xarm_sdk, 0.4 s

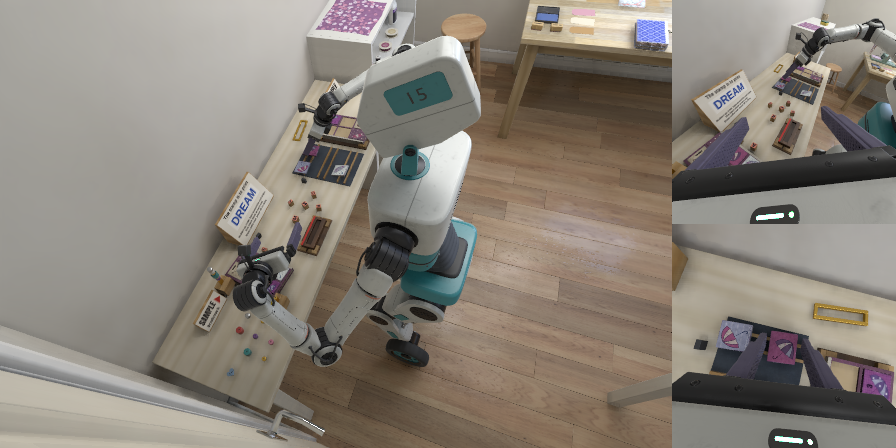R 559 -256 45, 45 7 -89, 15 -99 0, 61. L 378 251 256, 30 -83 -47, -82 -47 31, 128. Base. Camera -103 641 1181, 30 -44 -85, -91 -39 -12
right.set_servo_cartesian([559.2, -255.5, 45.5, -179.8, -27.4, 8.4])
right.set_gripper_position(404)
left.set_servo_cartesian([377.5, 250.6, 255.8, 146.5, -55.8, -31.3])
left.set_gripper_position(850)
base.move(0.0, 0.0, 0.0)

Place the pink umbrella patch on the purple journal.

right.set_servo_cartesian([558.7, -255.2, 32.0, -179.8, -27.4, 8.4])
right.set_gripper_position(403)
left.set_servo_cartesian([377.6, 250.6, 255.7, 146.5, -55.8, -31.3])
base.move(0.1, 0.0, 0.0)
